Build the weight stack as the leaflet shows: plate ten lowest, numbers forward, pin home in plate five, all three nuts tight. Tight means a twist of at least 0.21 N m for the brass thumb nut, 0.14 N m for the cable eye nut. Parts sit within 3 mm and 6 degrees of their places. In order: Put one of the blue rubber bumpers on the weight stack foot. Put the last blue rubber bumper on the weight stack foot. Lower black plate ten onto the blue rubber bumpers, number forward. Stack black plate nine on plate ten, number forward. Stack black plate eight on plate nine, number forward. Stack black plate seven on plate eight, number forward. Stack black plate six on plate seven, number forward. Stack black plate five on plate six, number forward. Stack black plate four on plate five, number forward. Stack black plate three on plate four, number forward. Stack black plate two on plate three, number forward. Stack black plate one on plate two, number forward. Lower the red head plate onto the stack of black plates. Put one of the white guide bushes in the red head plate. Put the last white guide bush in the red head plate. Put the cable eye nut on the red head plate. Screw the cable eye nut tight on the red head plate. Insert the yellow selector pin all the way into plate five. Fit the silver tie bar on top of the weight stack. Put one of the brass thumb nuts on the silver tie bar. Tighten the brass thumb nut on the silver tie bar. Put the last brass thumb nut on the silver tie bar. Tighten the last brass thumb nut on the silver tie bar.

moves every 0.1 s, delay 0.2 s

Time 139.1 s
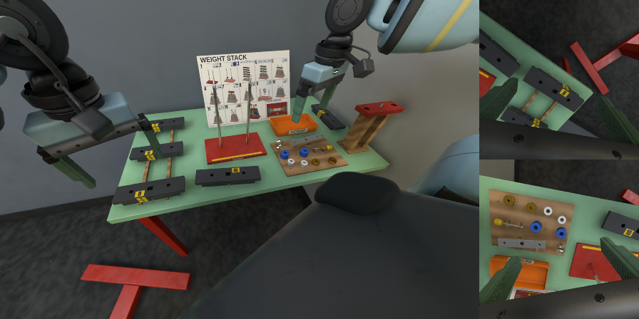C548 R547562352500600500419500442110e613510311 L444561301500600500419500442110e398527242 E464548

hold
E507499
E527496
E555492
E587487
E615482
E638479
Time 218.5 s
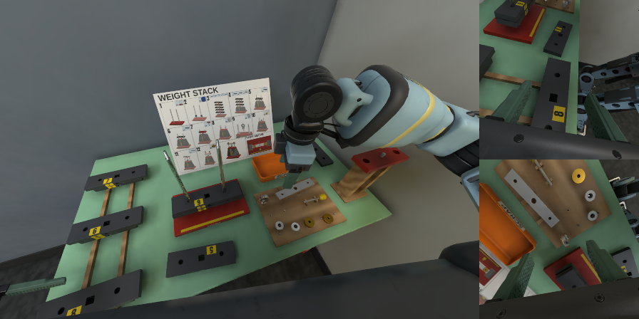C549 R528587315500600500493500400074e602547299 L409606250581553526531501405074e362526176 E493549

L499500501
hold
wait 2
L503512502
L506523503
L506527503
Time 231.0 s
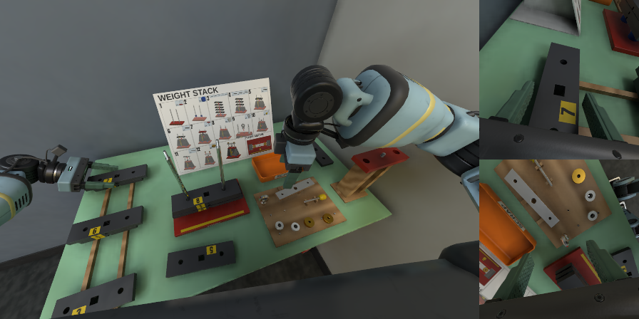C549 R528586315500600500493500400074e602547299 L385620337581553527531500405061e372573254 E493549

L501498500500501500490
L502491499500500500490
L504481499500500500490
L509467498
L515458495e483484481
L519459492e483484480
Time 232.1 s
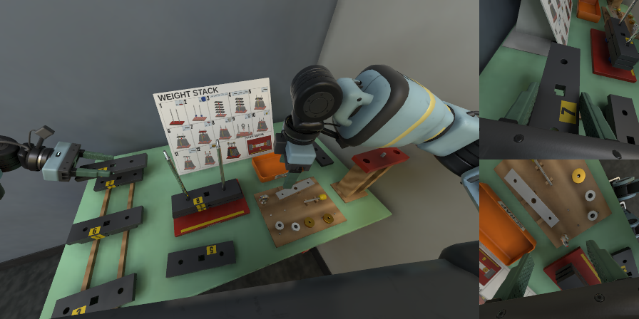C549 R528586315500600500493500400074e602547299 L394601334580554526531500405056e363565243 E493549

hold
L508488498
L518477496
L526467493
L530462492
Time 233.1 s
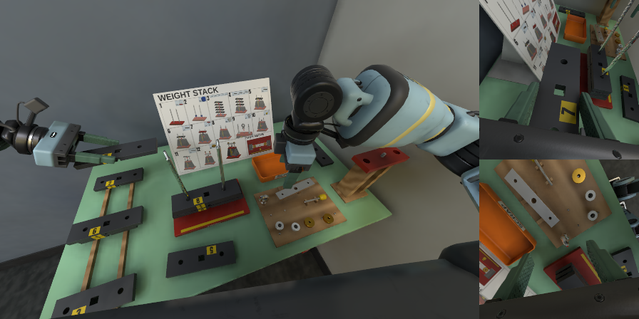C549 R528586315500600500493500400074e602547299 L414578329580554526531500405056e359559239 E493549

L537463489e501489508
L540466489e503492511
L544468488e504493513
L547473487e506494516
L548480486e508495519
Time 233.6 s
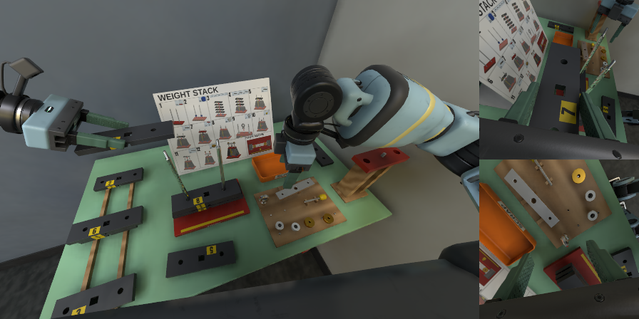C549 R528586315500600500493500400074e602547299 L435559323580554526531500405056e360553242 E493549

L550487486e510496521
L550494487e512497523
L543500488e512499520
L533505490e510502515
L518508494e504504506
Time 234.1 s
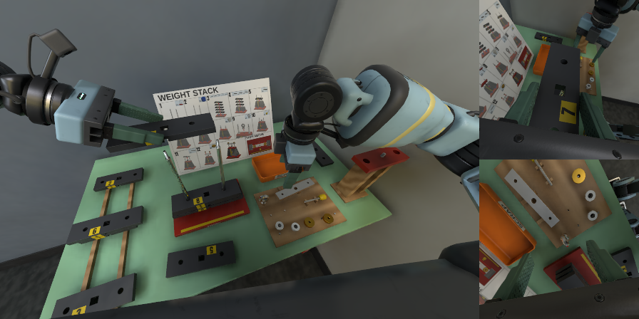C549 R528586315500600500493500400074e602547299 L462550316580554526531500405056e365550253 E493549

L506513498e501507500
L499514499e498507495
L498511499e497506494
L498506499e498504496
Le499501498
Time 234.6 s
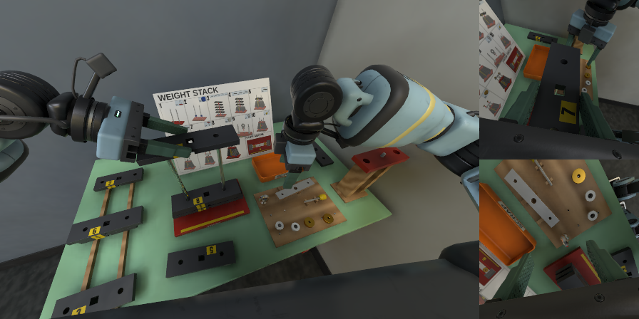C549 R528586315500600500493500400074e602547299 L471557313580554526531500405056e367552257 E493549

hold
hold
L501498499501500498500
L502499499
L502501499
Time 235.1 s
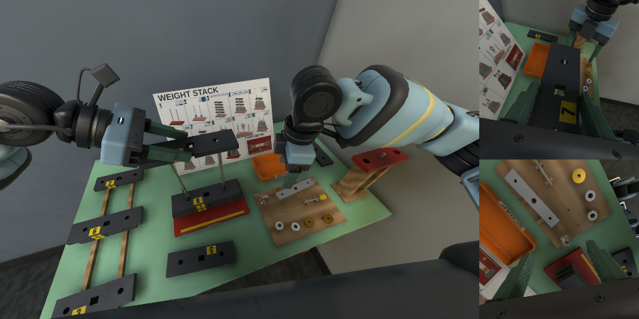C549 R528587315500600500493500400074e602547299 L471559313580554526531500405056e367553256 E493549

L501503499
L501504499
L500503499
L500501499
hold
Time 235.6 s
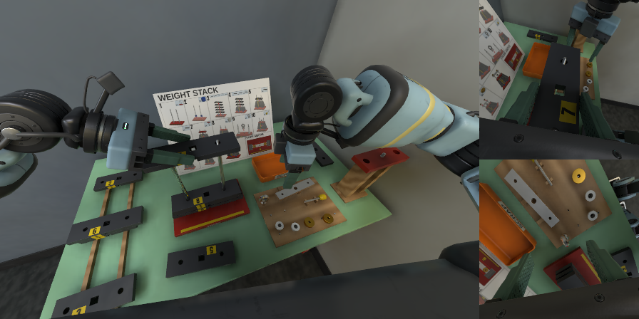C549 R528587315500600500493500400074e602547299 L472561313581553526531500405056e367554256 E493549

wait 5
L500496499
hold
hold
hold
L499509500
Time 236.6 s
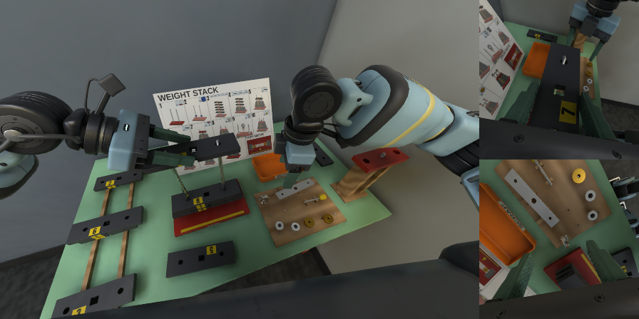C549 R528587315500600500493500400074e602547299 L472562312581553526531500405056e367555255 E493549

L498523500
L498537500
L497544500500500499500
L498549500e500518491
L499550500e501517492
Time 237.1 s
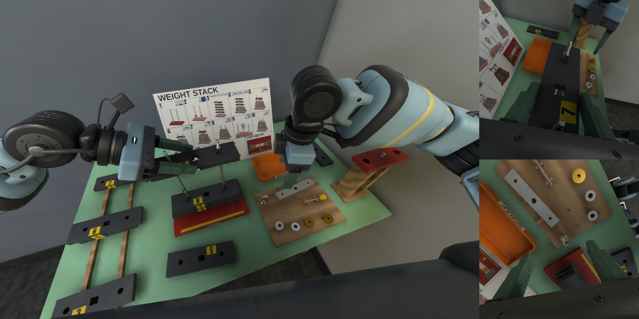C549 R528587315500600500493500400074e602547299 L471571313581553526531500405056e366559253 E493549

L499547499
L500541499
L501530499
L501519499
L501512498
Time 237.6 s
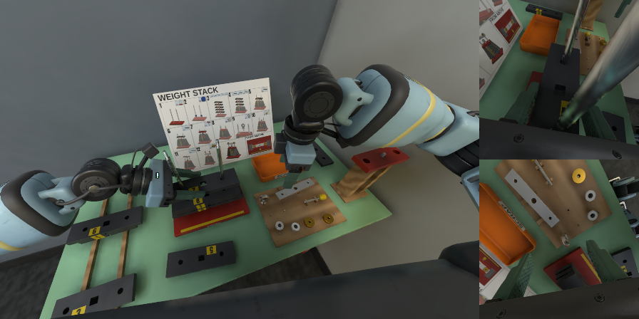C549 R528586315500600500493500400074e602547299 L471598313581553526531500405056e367569249 E493549

L500509498
L500504499
L501501499500500500518
L501500499
hold
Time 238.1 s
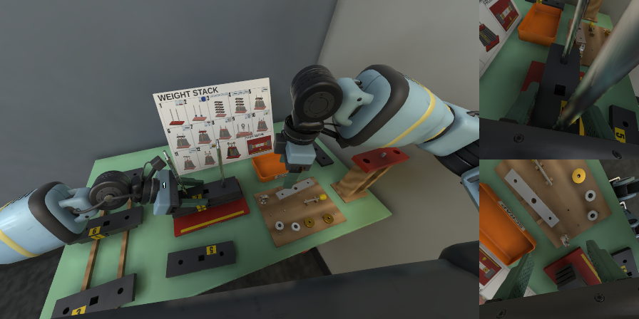C549 R528586315500600500493500400074e602547299 L472606313581552526531500405056e368573248 E493549

hold
hold
hold
hold
hold
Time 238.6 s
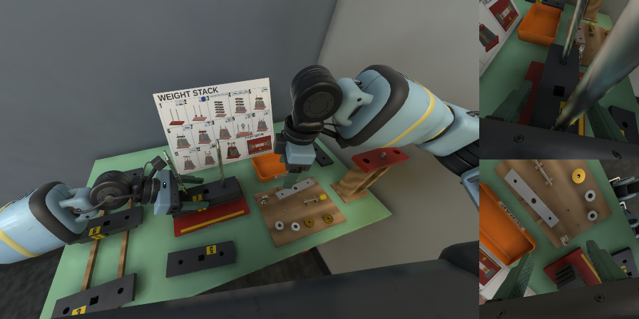C549 R528586315500600500493500400074e602547299 L472606312581553526531500405074e368573248 E493549

hold
hold
L500501501
hold
L500500500
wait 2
L491494497
L480489493
L470486487
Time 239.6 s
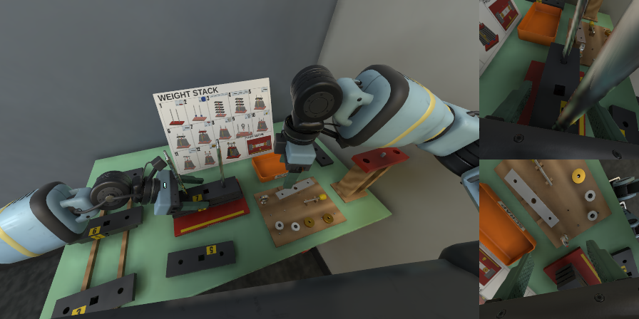C549 R528586315500600500493500400074e602547299 L472606313581553526531500405074e368573248 E493549

L463486481
L459487475
L458491471
L459496469500501500500
L459499469
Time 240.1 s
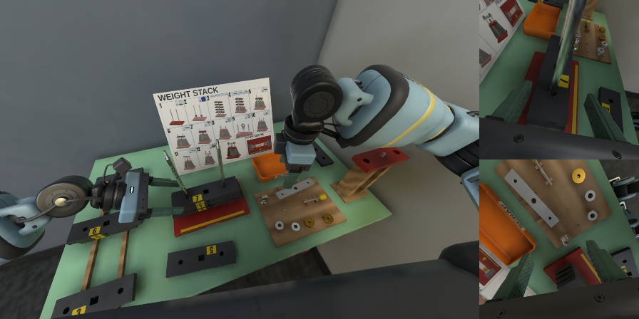C549 R528586315500600500493500400074e602547299 L457600306581553526531500405074e359564233 E493549

L457500472
L455500477
L451500485
L449502494
L448503502
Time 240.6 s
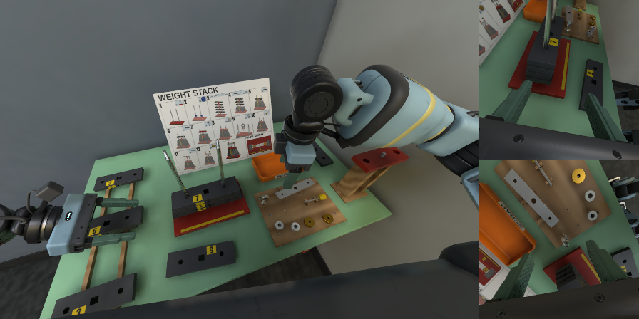C549 R528586315500600500493500400074e602547299 L431599289581553526531500405074e353546209 E493549

L448503508
L451505510
L457508511
L470512508
L483515505
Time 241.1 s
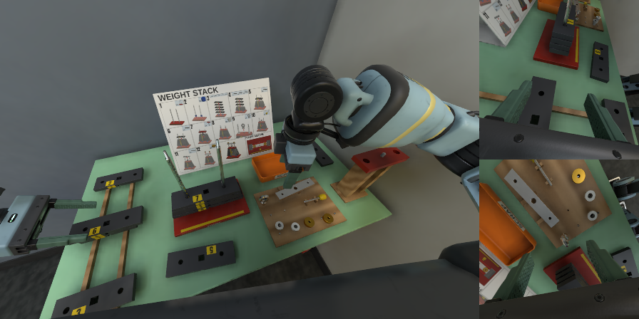C549 R528586315500600500493500400074e602547299 L403600290581553526531500405074e353540205 E493549

L494511502500500500500
hold
L500500500
hold
L500502500
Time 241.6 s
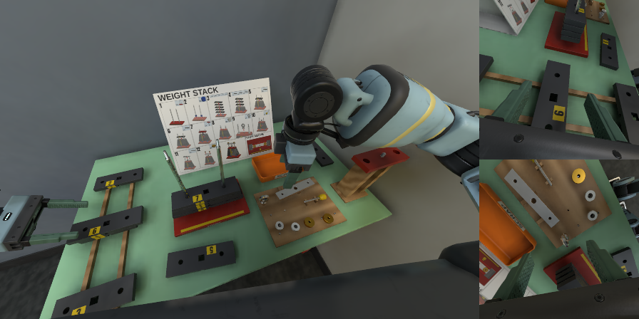C549 R528586315500600500493500400074e602547299 L394605292581553526530500405074e353544208 E493549

L503511502
L505521503
L506526504
L506526504
L505522503
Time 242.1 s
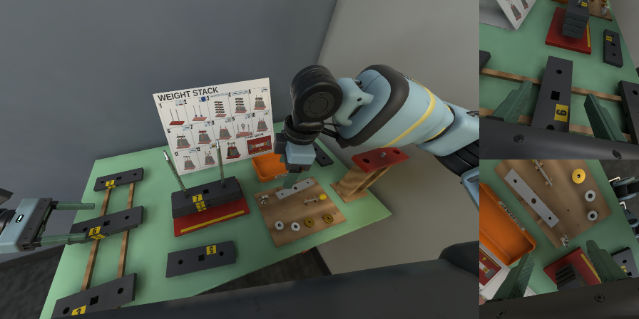C549 R528586315500600500493500400074e602547299 L396611293581553526530500405074e353547209 E493549

L504517502
L502509501
L501503500
hold
L500500500500500500460
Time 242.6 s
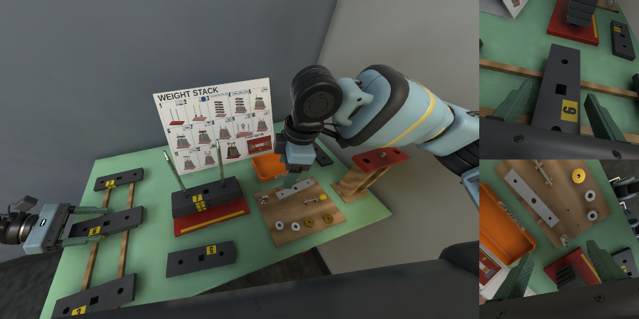C549 R528586315500600500493500400074e602547299 L398620295581553526530500405074e354553213 E493549

L500499500500500500460
L500499500500500500460
L500499500500499500460
L500499501500499500490
L500499501500500500490
L501495501500500500490
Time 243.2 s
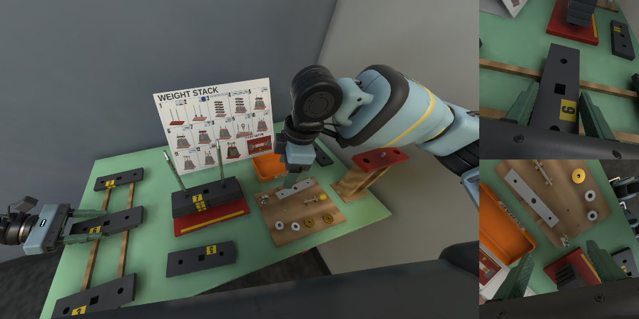C549 R528586315500600500493500400074e602547299 L398620294581553526530500405056e354553213 E493549

L503486503
L509473506
L517464510
L522461513501500498500
L524463515
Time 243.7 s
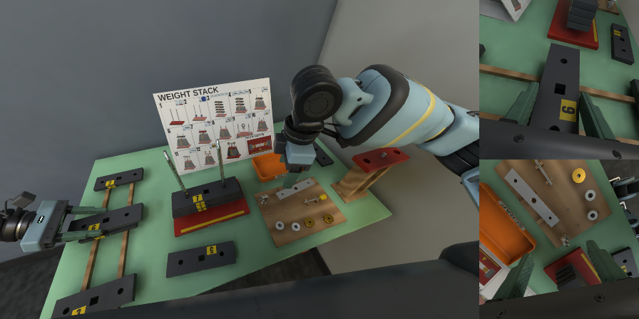C549 R528586315500600500493500400074e602547299 L400615295580554526531500405056e354551212 E493549

L522469514e500498508
L517477510
L510485505
L504493501
L500496500
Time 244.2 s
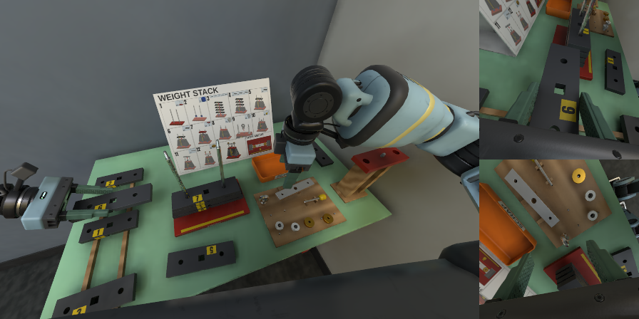C549 R528587315500600500493500400074e602547299 L411599303580553526531500405056e353550215 E493549

hold
hold
L508489504
L517480509
L526470514
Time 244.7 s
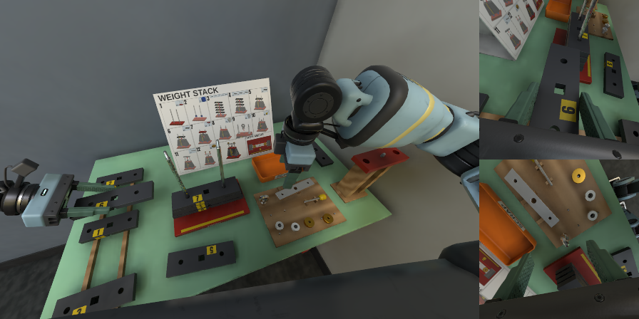C549 R528587315500600500493500400074e602547299 L412598303580553526531500405056e353550215 E493549

L531465517
L533460519501501498500
L534459519
L534459518
L533459517e508498533
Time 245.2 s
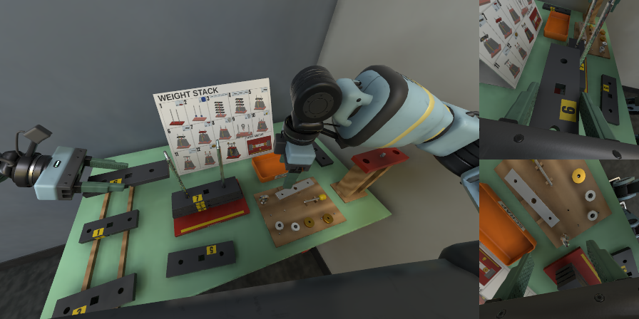C549 R528587315500600500493500400074e602547299 L428581312581553525530500405056e355553224 E493549

L534459516
L536461515
L538462512
L540464506
L542472493
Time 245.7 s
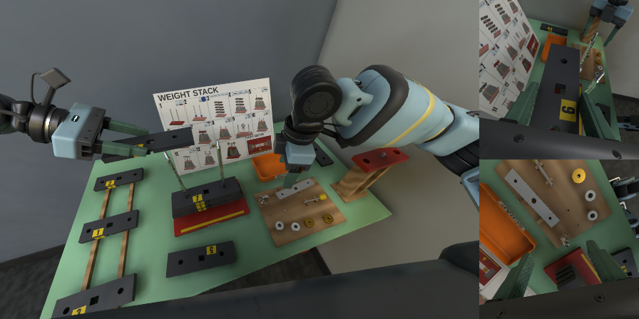C549 R528586315500600500493500400074e602547299 L447561321581553526530500405056e360553243 E493549

L542482482
L535493477
L526501479e503495504
L515508486
L506512493
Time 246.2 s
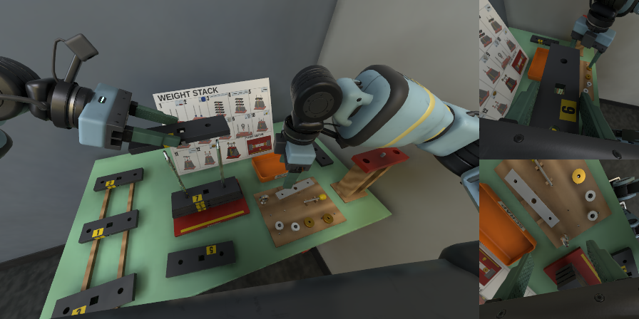C549 R528587315500600500493500400074e602547299 L468551315581553526530500405056e366549256 E493549

L499514498
L497511499
L498505499
hold
hold
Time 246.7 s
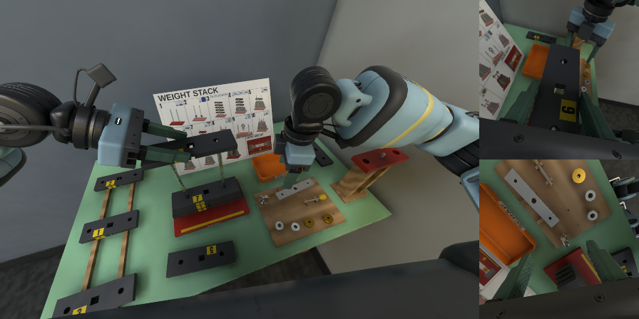C549 R528587315500600500493500400074e602547299 L470559312581553526530500405056e366551255 E493549

hold
hold
L500497499
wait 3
L501498501
L502499502500500499500
L501502501
L499504500
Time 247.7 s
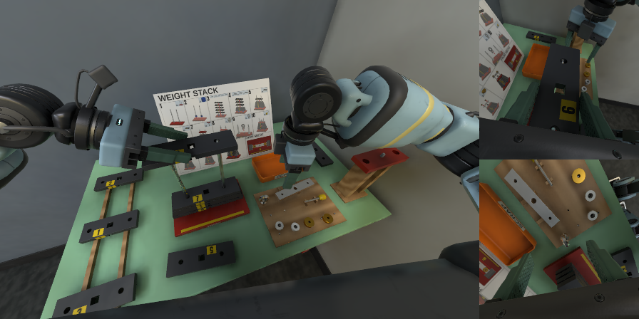C549 R528587315500600500493500400074e602547299 L471559312581553526530500405056e366551255 E493549

L499505500
L500504500
L500501499
hold
hold
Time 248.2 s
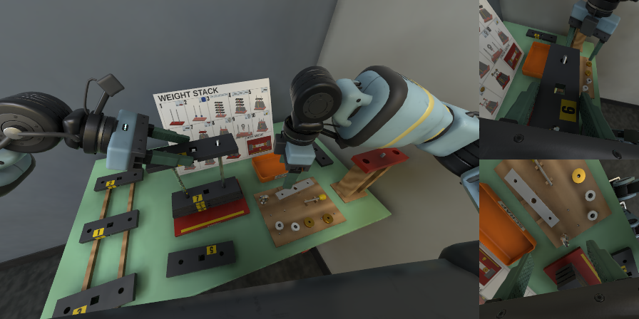C549 R528587315500600500493500400074e602547299 L471562313581553525530500405056e366553255 E493549

hold
L500508499
L500520499
L500534498
L500542498
L499548498e499516492
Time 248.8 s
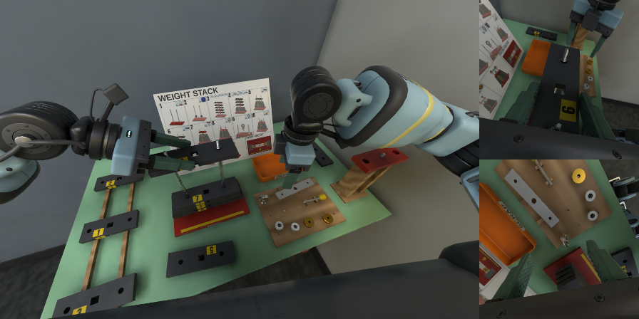C549 R528587315500600500493500400074e602547299 L471567313581553525530500405056e366555254 E493549

L499547499e500516493
L499542499
L499534500
L499525499
L499517499
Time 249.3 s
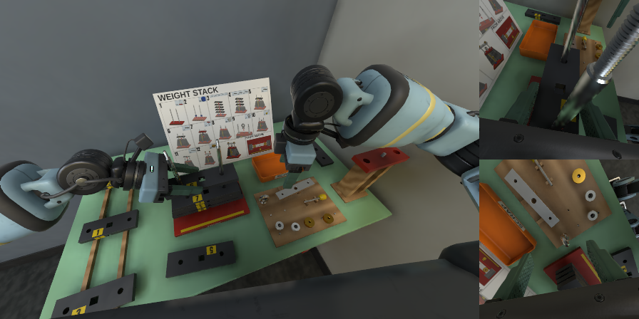C549 R528586315500600500493500400074e602547299 L471591312581553526530500405056e366564250 E493549

L500512499
L500509500
L500504500
L500501499500500500518
hold
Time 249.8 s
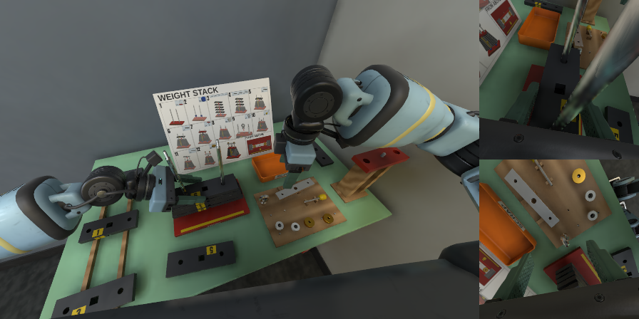C549 R528586315500600500493500400074e602547299 L471602312581553525530500405056e367569249 E493549

L500501499
hold
hold
hold
hold
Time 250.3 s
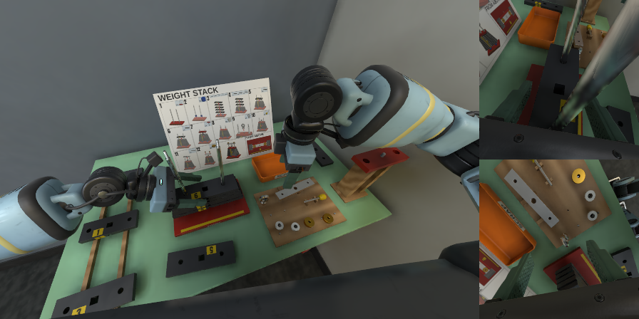C549 R528587315500600500493500400074e602547299 L471603312581553526530500405074e367569249 E493549

hold
hold
L500501500
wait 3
R500491503 L491494498
R499481507e497483502 L481488495500499501500
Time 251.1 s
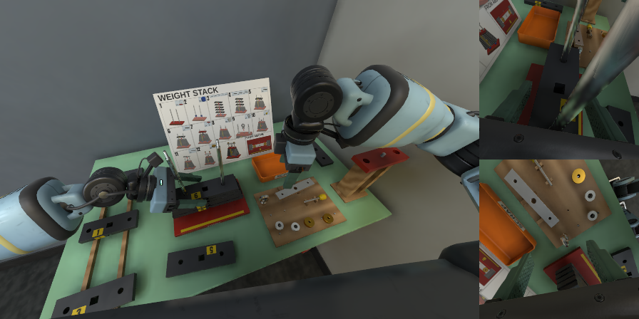C549 R528586315500600500493500400074e602547299 L471603312581553525530500405074e367569249 E493549

R498471511e494472503 L471481495500496501500
R498464515e494466502 L466476498499493502500
R497459517e493464501 L463474504498489503500
R497457518 L464474509498486504500
R497459518 L466476512498484505500
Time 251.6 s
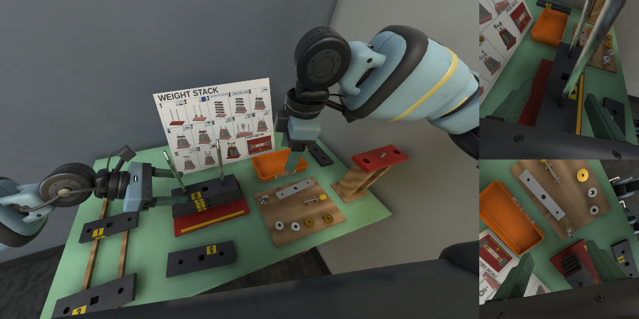C549 R527573321500600500493500400074e600537300 L457594311577555531538500407074e361562241 E493549

R497463516e490462496 L469478514497484505500
R498471512e492462494 L470477514497484504500
R499480508 L470477513497484504500
R500491504 L470478513497483504500
R500497502 L470478514497484504500
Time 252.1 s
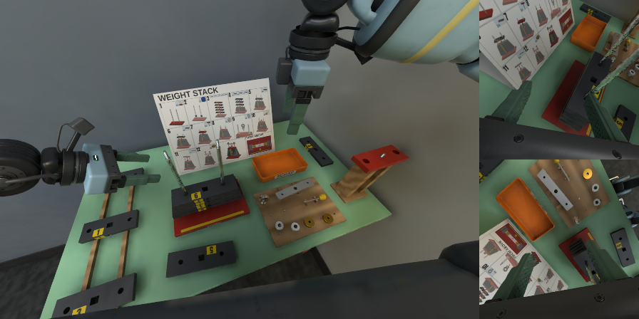C548 R526553329500600500493500400074e595519299 L439581318560563549563500423074e356552233 E493549

L468478515496485504500
L468478515496486503500
L474482512497489502500
L482487508498493502500
L491494504
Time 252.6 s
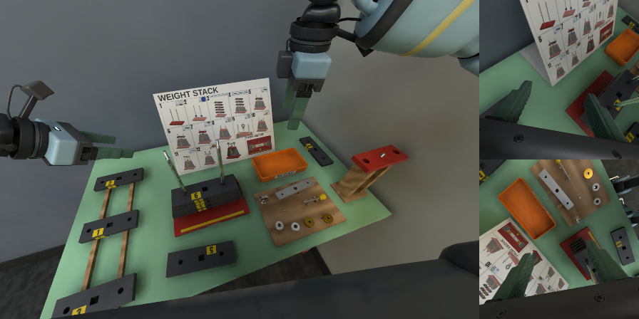C549 R526552329500600500493500400074e594518299 L423569326541570559582500443074e356547232 E493549

L497498501500499500500
hold
hold
B499500500
B493498500
B482494500
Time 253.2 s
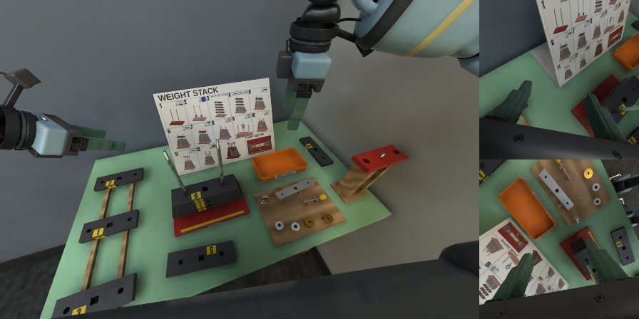C549 R526552329500600500493500400074e594518299 L419567327537571560585500447074e356546232 E493549

B469490500
B457486500
B448483500
B443482500
B442481500
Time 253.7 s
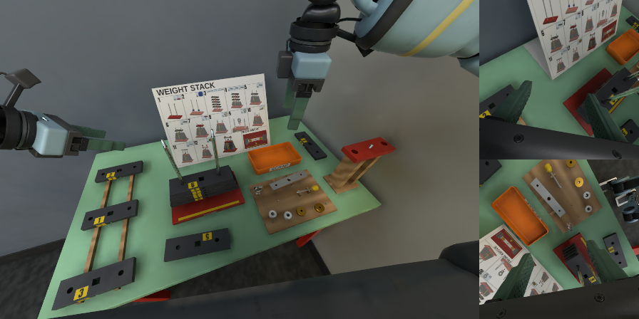C549 R526552329500600500493500400074e594518298 L419567327538571560585500447074e356546232 E493549

B443482500
B447483499
B455486499
B465489500
B476492500
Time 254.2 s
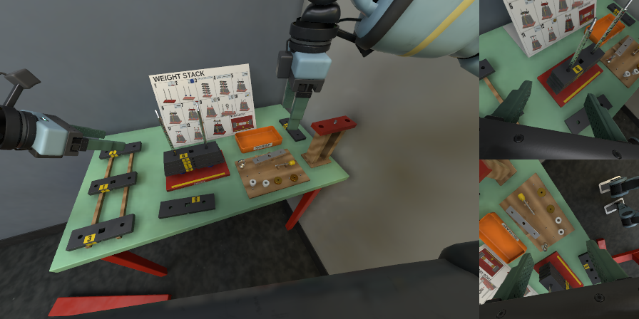C548 R526552330500600500493500400074e594518300 L419567327537571560585500447074e355546233 E493549

B489496500
hold
hold
hold
hold
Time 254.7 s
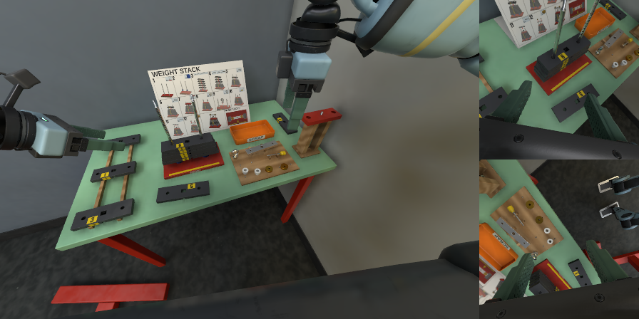C548 R526552330500600500493500400074e593518300 L419567327537571560585500447074e355546233 E493549

hold
hold
hold
hold
hold
